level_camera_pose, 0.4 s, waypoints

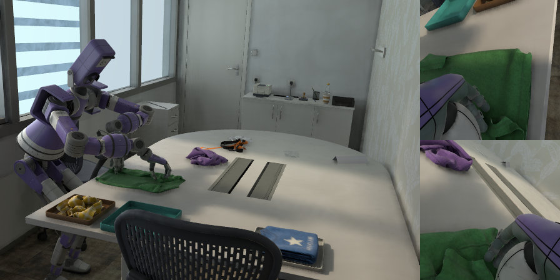R -212 749 2043, 13 99 5, 92 -14 36, 37, tips 15 21 124, 21 73 125, 4 73 126, -13 73 121. L -469 752 2146, -8 99 15, -44 -17 88, 60, tips 22 -5 125, 17 -94 125, 4 -66 124, -12 -73 122. Base. Camera 782, 1 26 97, 100 -6 0
R447687761513599505592486536037t500500500i500500500m500500500r500500500 L383688787492599515456483588060t500500500i500500500m500500500r500500500 B500500500

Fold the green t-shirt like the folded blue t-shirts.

Rm500501499 L383688787492599515456483588039t495485499i504521501m500493502
